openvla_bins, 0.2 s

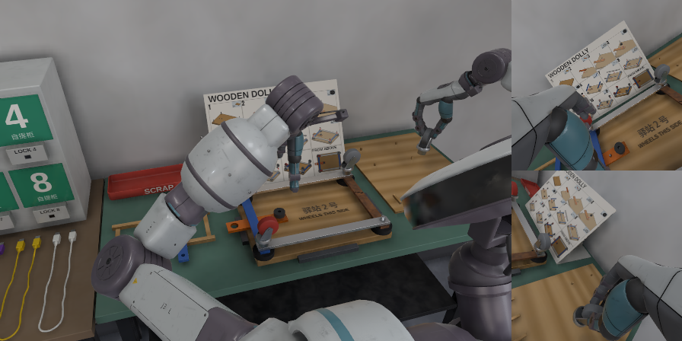R 513 -119 1226, 2 83 56, -71 -38 59, 12, tips 22 40 153, 29 71 154, 5 73 155. L 70 -7 988, 3 82 57, 25 55 -80, 119, tips 21 14 152, 30 -130 154, 6 -130 154. Base. Camera 771, -3 -82 -57

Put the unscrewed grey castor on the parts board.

132 121 142 129 151 143 0 128 128 128 128 128 128 128 128 128 128 128 128 128 128 128 255 128 128 128 128 128 128 128 128 128 128 128 128
